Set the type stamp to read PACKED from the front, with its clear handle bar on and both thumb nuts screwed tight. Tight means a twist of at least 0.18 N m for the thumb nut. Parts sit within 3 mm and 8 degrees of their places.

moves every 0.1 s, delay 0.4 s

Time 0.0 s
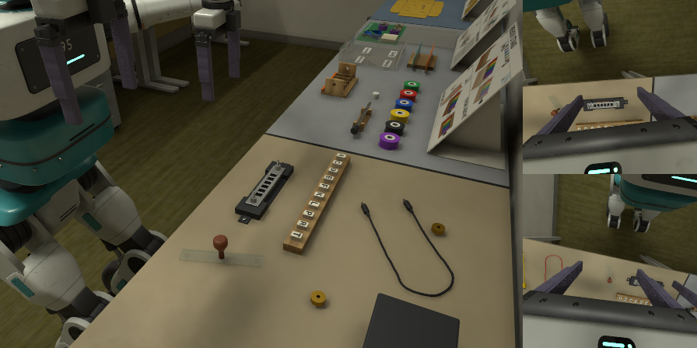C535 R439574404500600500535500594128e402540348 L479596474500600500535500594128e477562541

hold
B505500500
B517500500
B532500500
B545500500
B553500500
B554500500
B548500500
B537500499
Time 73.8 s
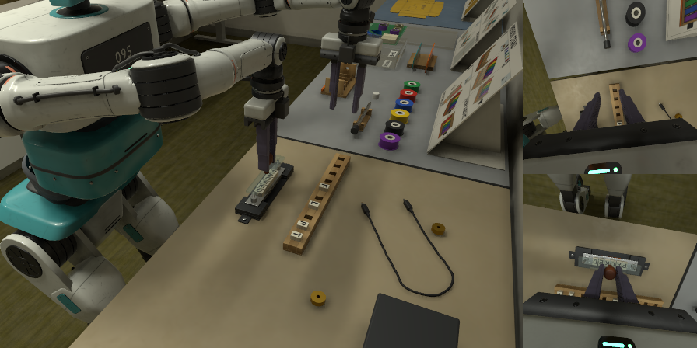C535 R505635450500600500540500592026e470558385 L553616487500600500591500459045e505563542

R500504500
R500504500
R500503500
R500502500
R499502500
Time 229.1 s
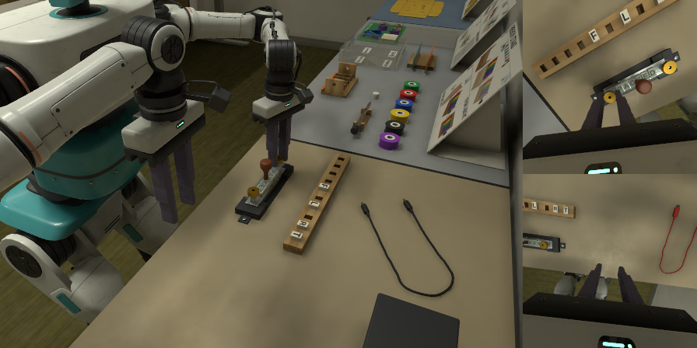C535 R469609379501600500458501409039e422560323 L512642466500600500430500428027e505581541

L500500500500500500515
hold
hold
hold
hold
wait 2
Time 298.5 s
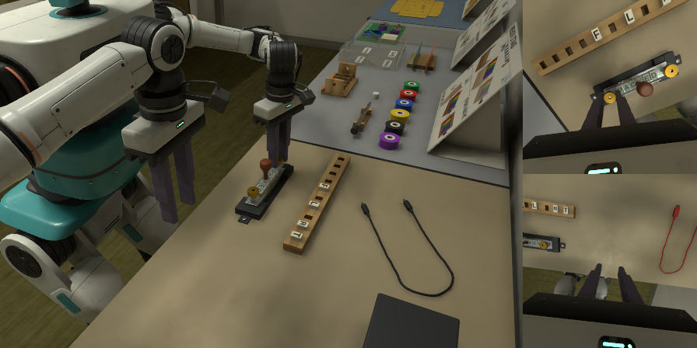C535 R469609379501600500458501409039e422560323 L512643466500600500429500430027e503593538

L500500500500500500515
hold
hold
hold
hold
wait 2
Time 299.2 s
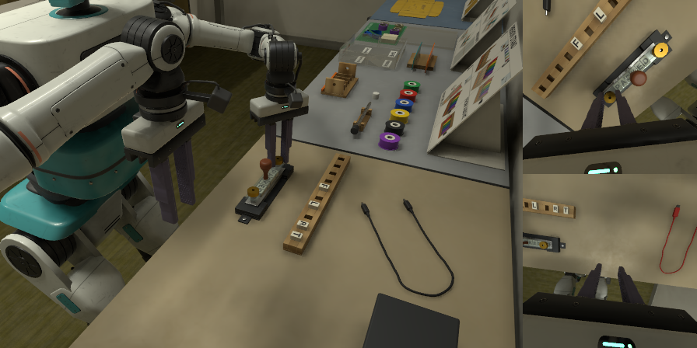C535 R469609379501600500458501409039e422560323 L512643466499600500412500452027e503592538

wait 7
L500500500500494500500
L500500500500482500500
L500500500500473500500
L500500500500470500500
L500500500500470500500
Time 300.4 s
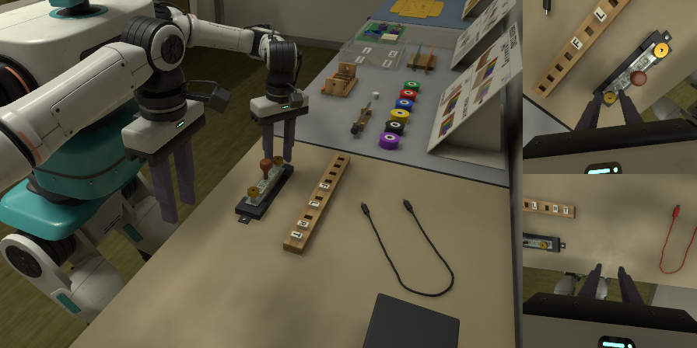C535 R469609379501600500458501409039e422560323 L512643466499600500413500452042e503592538

L500500500501470500500
L500500501501469500500
L500500501500469500500
L499500500500470499500
L500500500500470499500
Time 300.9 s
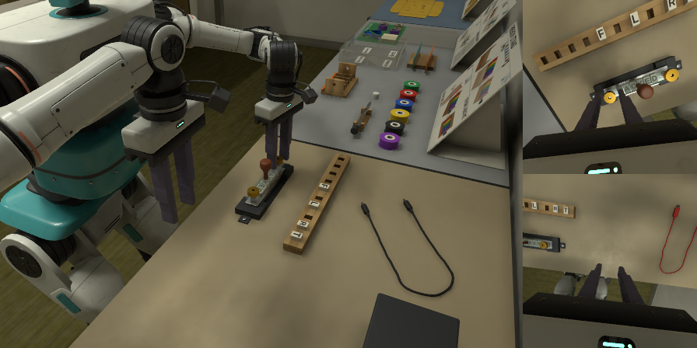C535 R469609379501600500458501409039e422560323 L512643466499600500439500420042e503594538

L500500500500470500500
L500500501500470500500
L500500500500470500500
L500500500501470500500
L500501500501470500500
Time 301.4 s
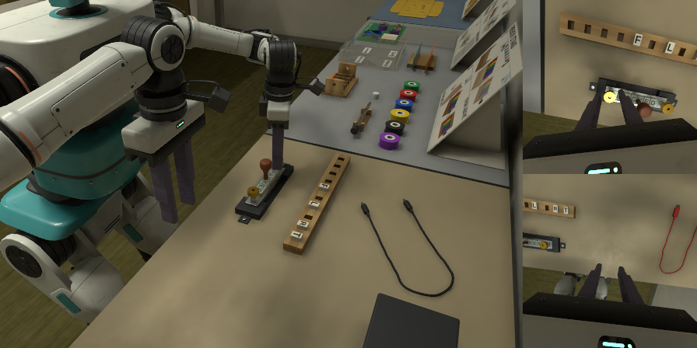C535 R469609379501600500458501409039e422560323 L512643466500600500499500400042e502595538

L500501499500470500500
L501500499500470500500
L501499500500469500500
L500500500500469500500
L499500500500470500500
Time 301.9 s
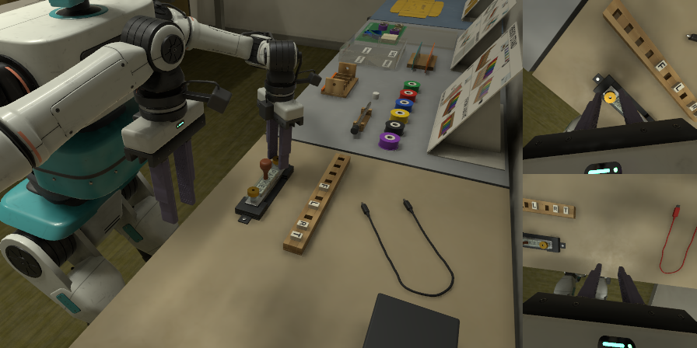C535 R469609379501600500458501409039e422560323 L512643467500600500554501416042e502597537

L500500500500470500500
L500500500501470500500
L500500500501470500500
L500500500500470500500
L500500500500470500500
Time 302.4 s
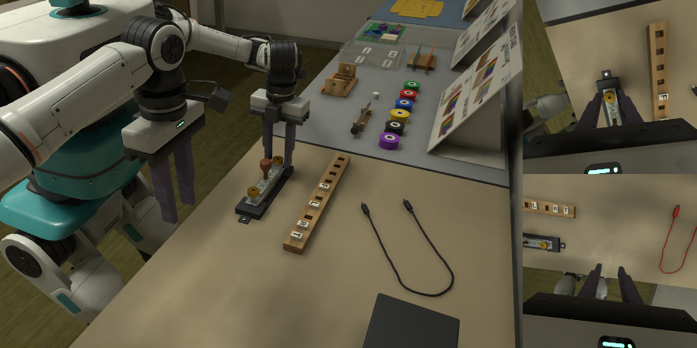C535 R469609379501600500458501409039e422560323 L512643467500600500592500460042e501600537

L500500500500470500500
L500500500500470500500
L500500500500475500500
hold
L500500500500497500500
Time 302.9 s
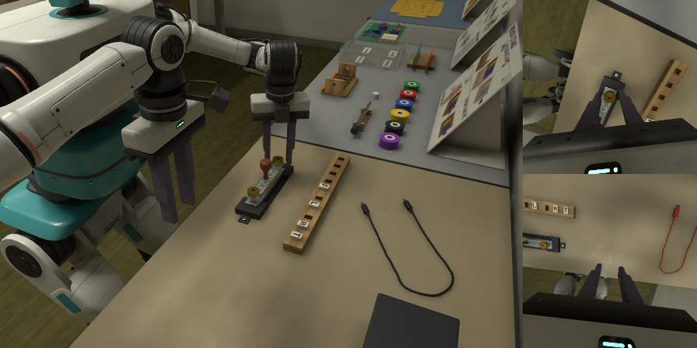C535 R469609380501600500458501409039e422560323 L512643467500600500599500516042e501602535

hold
hold
hold
hold
hold
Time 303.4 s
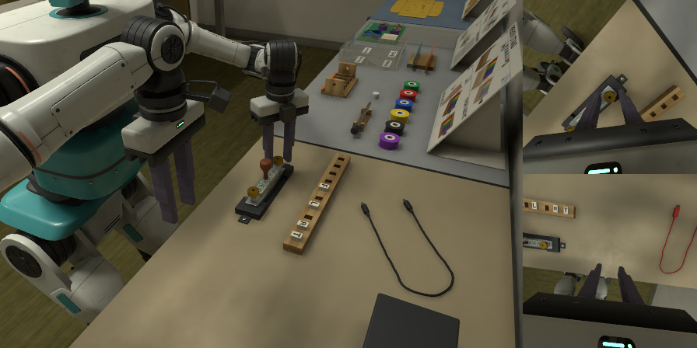C535 R469609379501600500458501409039e422560323 L511643467500600500588500548042e500604535

L500500500500500500497
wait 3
L500500500500500500497
hold
L500500500500500500497
hold
L500500500500500500497
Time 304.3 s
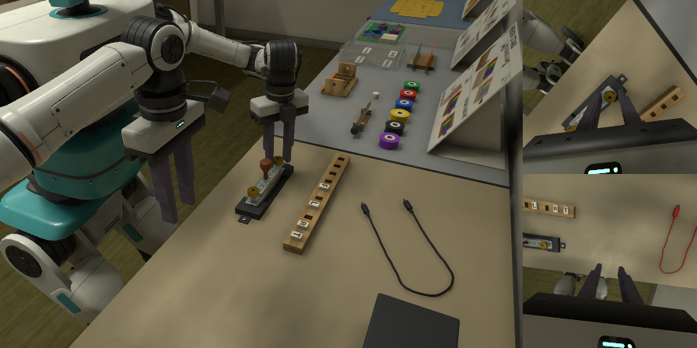C535 R469609379501600500458501409039e422560323 L511643467500600500587500549039e500604535

hold
L500500500500500500497
hold
L500500500500500500497
hold
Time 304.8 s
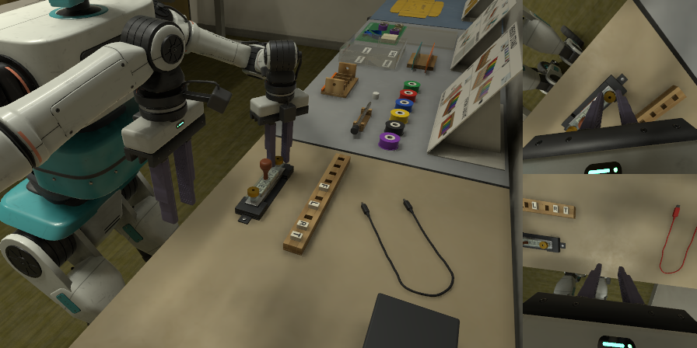C535 R469609379501600500458501409039e422560323 L511643467500600500587500549030e500604535

hold
L500500500500500500497
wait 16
L500500500500508500500
L500500500500523500500
L500500500500535500500
L500500500500539500500
L500500500500539500500
L500500500500539500500
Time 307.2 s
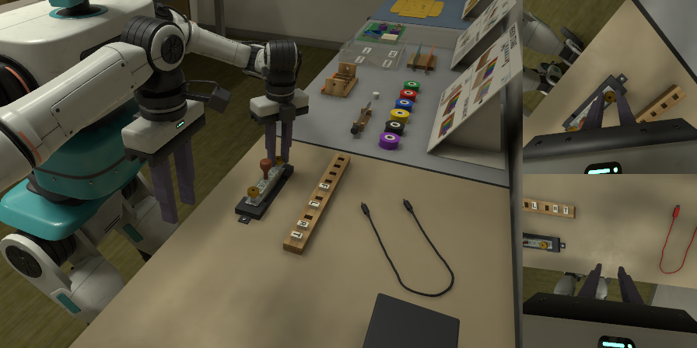C535 R469609379501600500458501409039e422560323 L511643467500600500590500544027e500603535

L500500500500539500500
L500500500500539500500
L499500500500540500500
L499500500500535500500
L500500500500524501497
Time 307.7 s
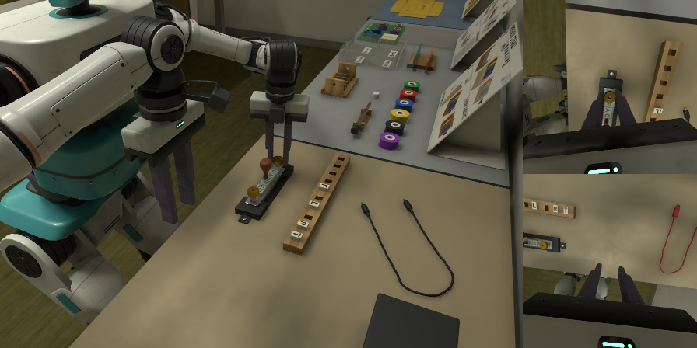C535 R469609379501600500458501409039e422560323 L512643467500600500597500475027e501600536

L500500500500516501497
L500500500500513500500
L500500500500513500500
L500500500500513500500
L500500500500513500500
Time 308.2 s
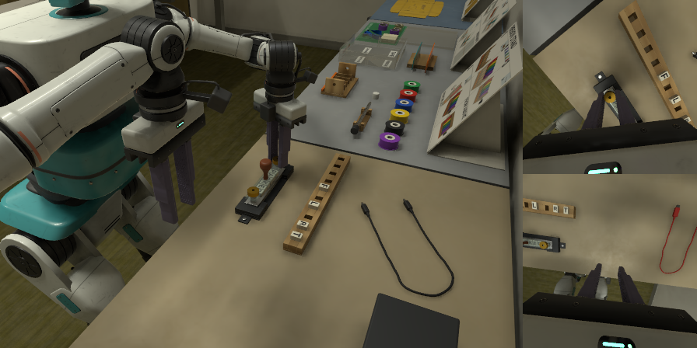C535 R469609379501600500458501409039e422560323 L512643467500600501563501422026e502598537

L499500500500514500500
L499500500500514500500
L500500500500514500507
L500500500500514501500
L500500500500513501500
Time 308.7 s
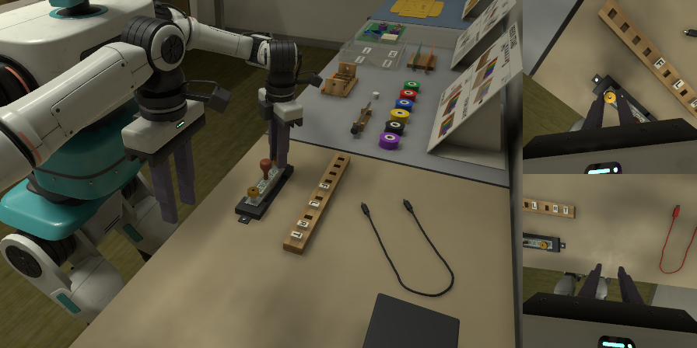C535 R469609379501600500458501409039e422560323 L512643467500600501542501409026e502597537

L500500500500513500500
L500500500500513500500
L500500500500513500500
L500500500499513500500
L500500500499513500500
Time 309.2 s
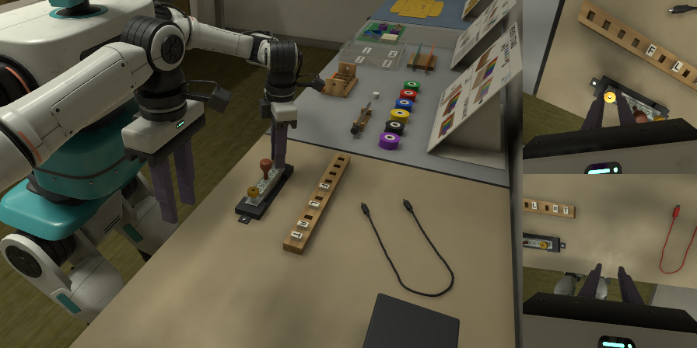C535 R469609379501600500458501409039e422560323 L512643466499600501520501402027e502596537

L500500500500513500500
L500500500500518500507
L500500500500528500500
L500500500500536500507
L500500500500534500500
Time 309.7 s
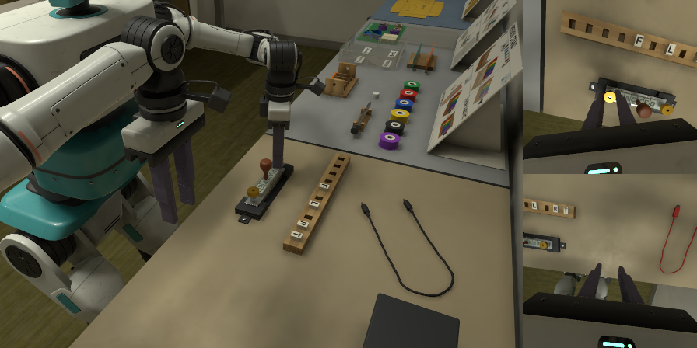C535 R469609380501600500458501409039e422560323 L512643466499600500493500400026e502595538

L500500499500525500507
L500500499500517500500
L500500500499514500500
L499500500499513501500
L499500500500513501507
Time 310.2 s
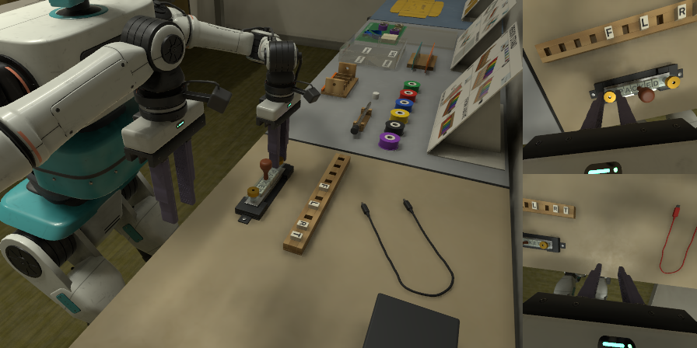C535 R469609379501600500458501409039e422560323 L512643466499600501445500417027e503594538

L500500500500513500500
L500500499500513500507
L500500500500512500500
L500500500500510500507
L500500500500506500500
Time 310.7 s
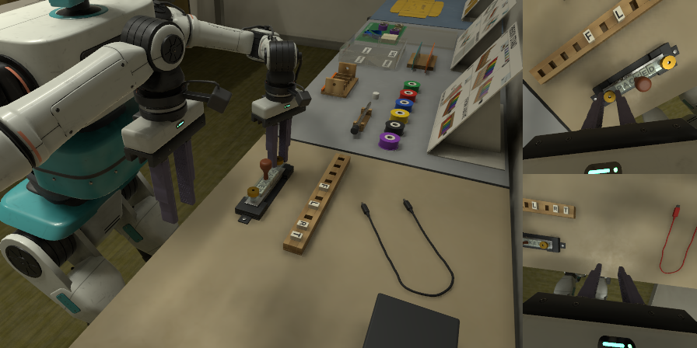C535 R469609380501600500458501409039e422560323 L512643466499600501423500436026e503593538

hold
hold
L500500500500500500516
hold
hold
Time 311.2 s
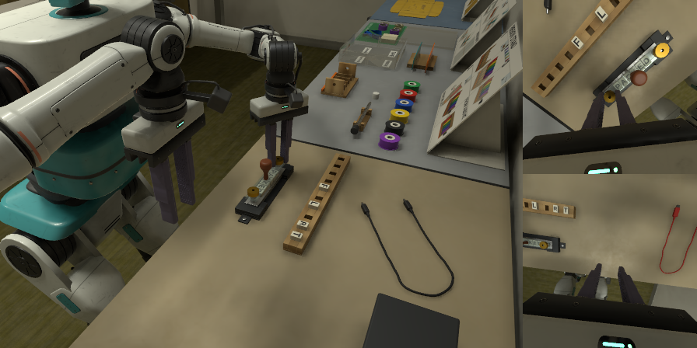C535 R469609379501600500458501409039e422560323 L512643466499600501413500451026e503593538

hold
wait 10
L500500500500494500500
L500500500500482500500
L500500500500473500500
L500500500500470500500
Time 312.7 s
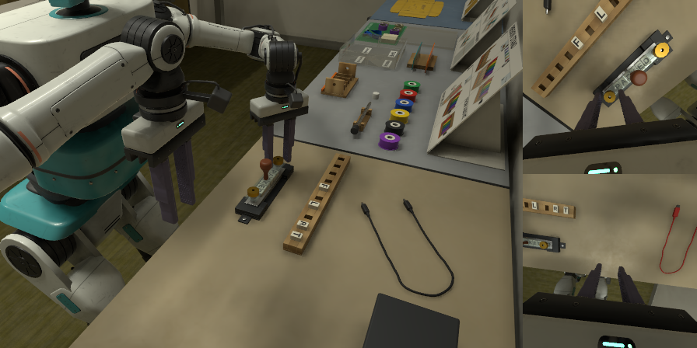C535 R469609379501600500458501409039e422560323 L512643466499600501413500451042e503593538

L500500500500470500500
L500500500500470500500
L500500500501469500500
L500500500501469500500
L500500499500470499500
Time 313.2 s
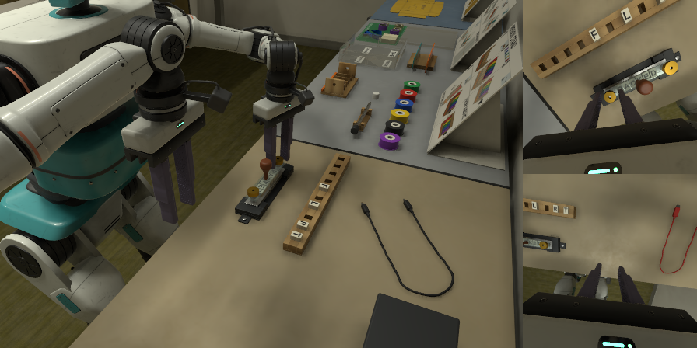C535 R469609379501600500458501409039e422560323 L512643466499600500431500428042e503594538

L499500499500470499500
L499500500500470500500
L500500500500470500500
L501500500500470500500
L500500500500470500500
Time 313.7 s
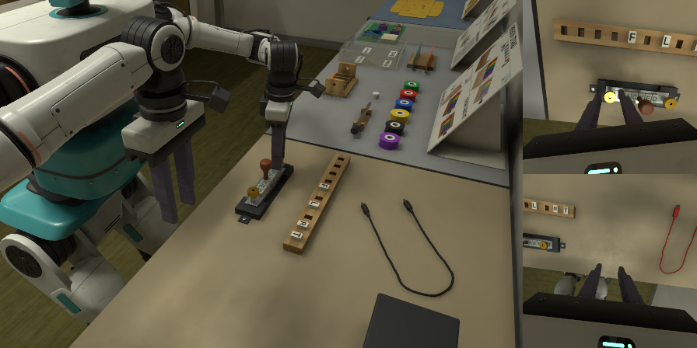C535 R469609379501600500458501409039e422560323 L512643466499600500488500401042e502596538

L500500500501470500500
L500500500501470500500
L500500500500469500500
L500500501500469500500
L500500501500470500500
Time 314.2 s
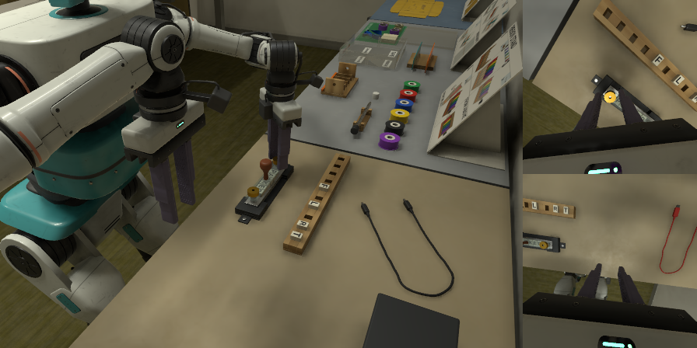C535 R469609379501600500458501409039e422560323 L512643467499600500545500410042e502597537

L500500500500470500500
L500500499500470500500
L500501500501470500500
L500500500501470500500
L500500500500470500500
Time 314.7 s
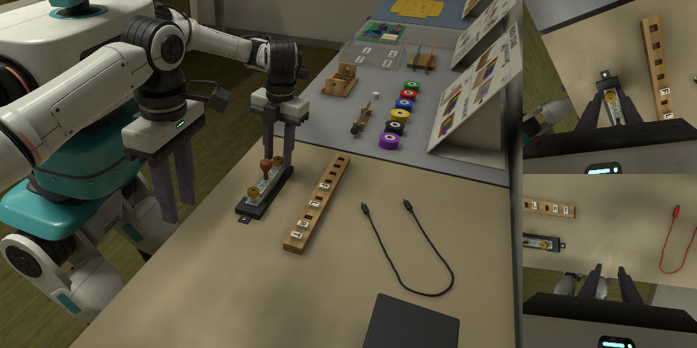C535 R469609379501600500458501409039e422560323 L512643467499600500587501450042e501600537

L500500500500470500500
L500500500500470500500
L500500500500470500500
L500500500500475500500
hold
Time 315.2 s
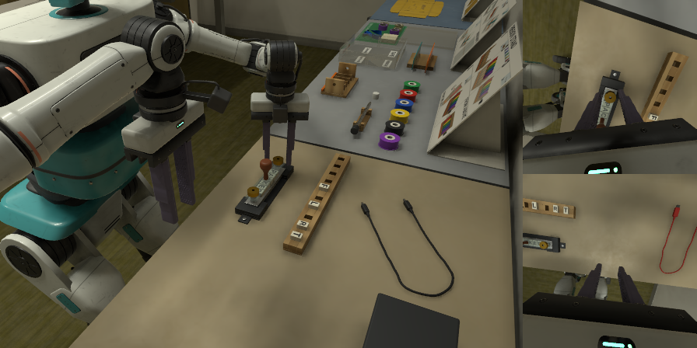C535 R469609379501600500458501409039e422560323 L511643467499600500600501506042e500602536

L500500499501497500500
hold
L500500500
hold
hold
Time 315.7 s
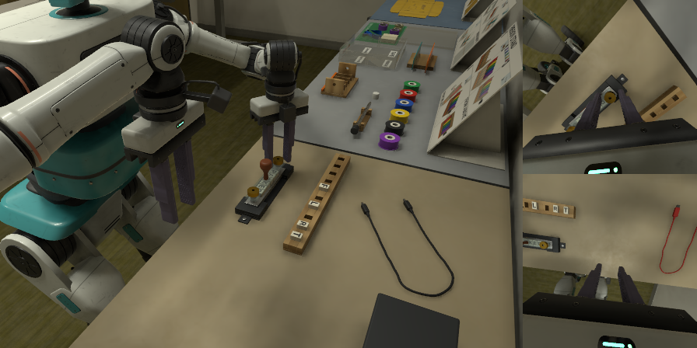C535 R469609379501600500458501409039e422560323 L511643467499600500587501549042e500604535

hold
L500500500500500500497
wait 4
L500500500500500500497
hold
L500500500500500500497
hold
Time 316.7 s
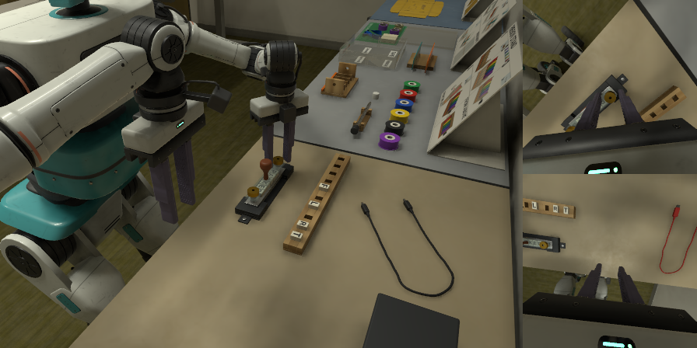C535 R469609379501600500458501409039e422560323 L511643466499600501587500549038e500604534

L500500500500500500497
hold
L500500500500500500497
hold
L500500500500500500497
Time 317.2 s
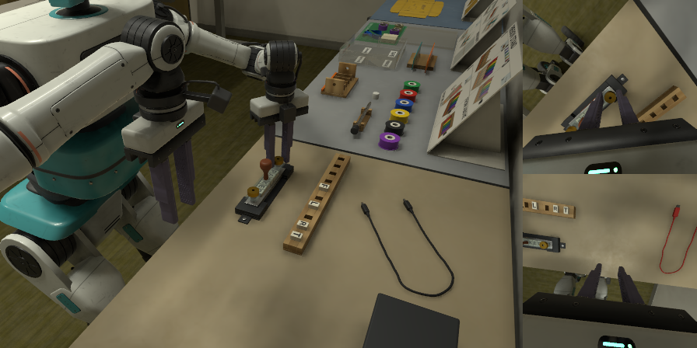C535 R469609379501600500458501409039e422560323 L511643466499600501587500549032e500604534

hold
L500500500499500500497
hold
hold
hold
hold
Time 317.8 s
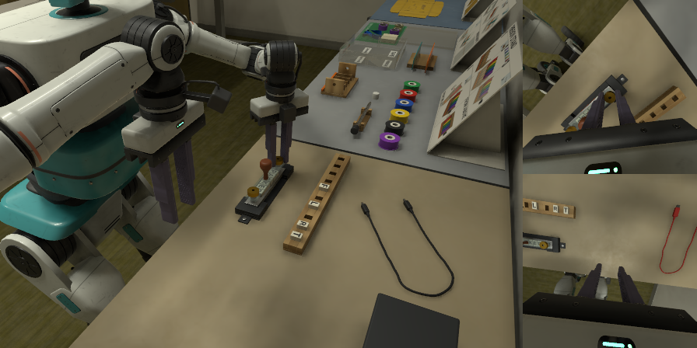C535 R469609379501600500458501409039e422560323 L511643467499600501587500549026e500604534

L499500500500501500497
hold
hold
L500500500500500500500
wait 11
L500500500500507500500
L500500500500523500500
L499500500500536500500
L499500500500535500507
L499500500500524500500
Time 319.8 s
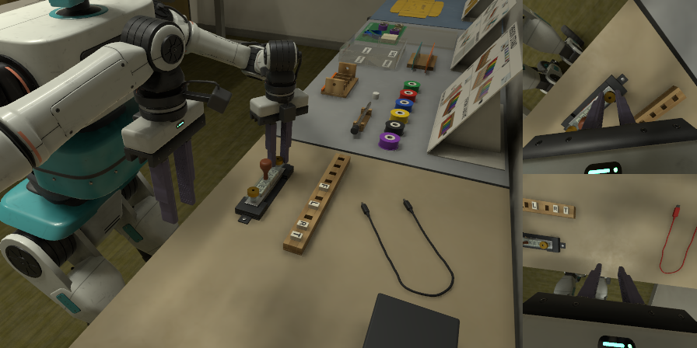C535 R469609379501600500458501409039e422560323 L511643467500600500587500549025e500604535

L500500500500516500500
L500500500500514500500
L500500500500513500507
L500500499500512500507
L500500499500513501500
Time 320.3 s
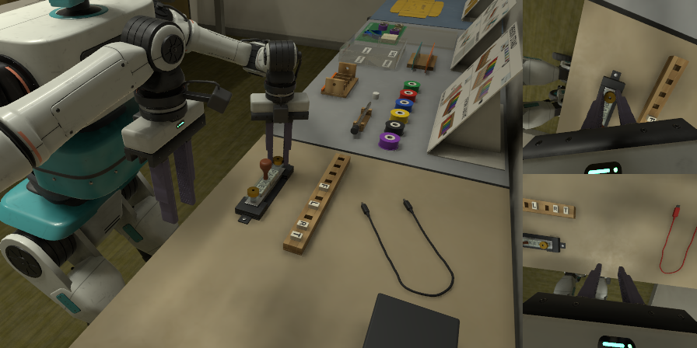C535 R469609379501600500458501409039e422560323 L512643467500600500600500505027e500602536

L500500500500513501507
L500500500499513500500
L499500500499519500500
L499500500500529500500
L499500500500537500507
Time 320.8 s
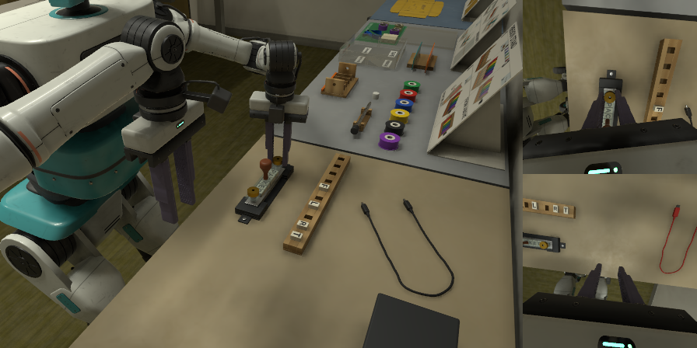C535 R469609379501600500458501409039e422560323 L512643467500600501597501477026e501601536

L500500500500535501500
L500500500500524501500
L501500500500516500500
L500500500500513499507
L500500500500512500507
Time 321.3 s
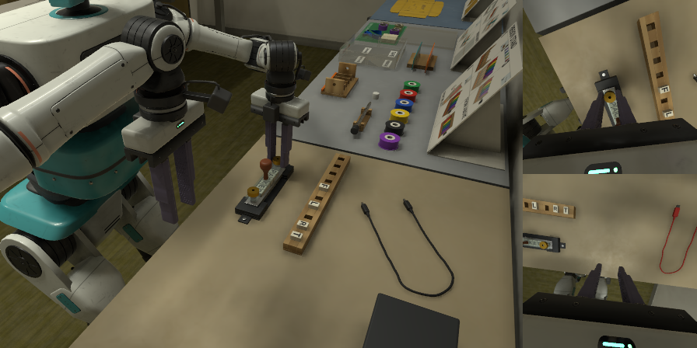C535 R469609379501600500458501409039e422560323 L512643467500600500577500437027e501599537

L500500500500513500500
L500500500500513500500
L500500500500514500500
L500500500500514500500
L500500500500519500500
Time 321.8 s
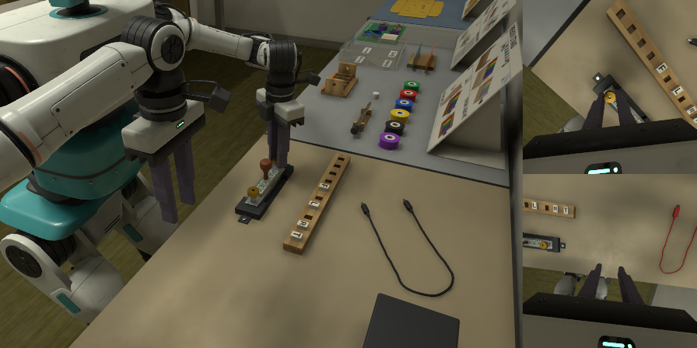C535 R469609379501600500458501409039e422560323 L512643466499600500552500414026e502598537

L500500500500529500500
L500500500500537501507
L500500500500488500500
hold
L500500500500489500507
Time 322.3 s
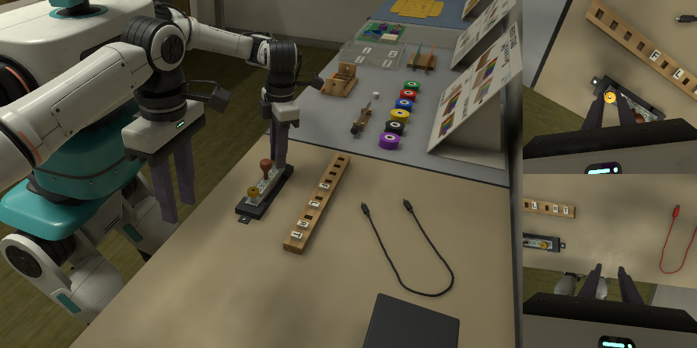C535 R469609379501600500458501409039e422560323 L512643466500600500530500405027e502597537

hold
hold
L500500500500500500515
hold
hold
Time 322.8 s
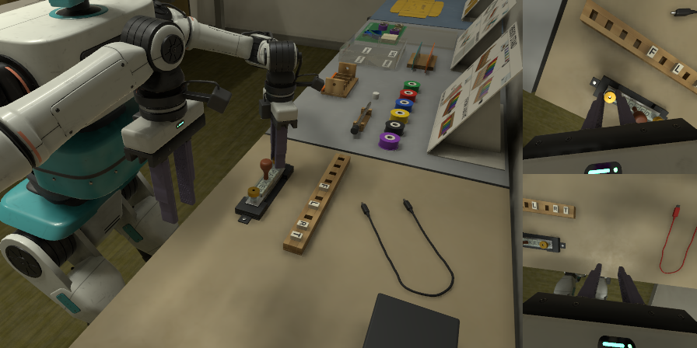C535 R469609379501600500458501409039e422560323 L512643466500600500524500403026e502597537

hold
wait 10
L500500500500494500500
L500500500500482500500
L500500500500473500500
L500500500500470500500
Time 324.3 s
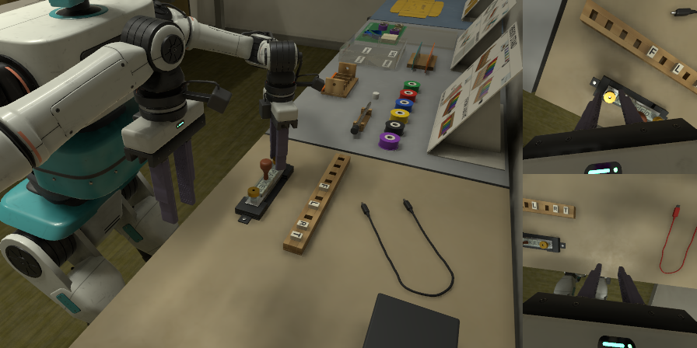C535 R469609379501600500458501409039e422560323 L512643466499600500524501403041e502597537

L500500500500470500500
L500500500501470500500
L500500500501475500500
L500500500500487500500
hold
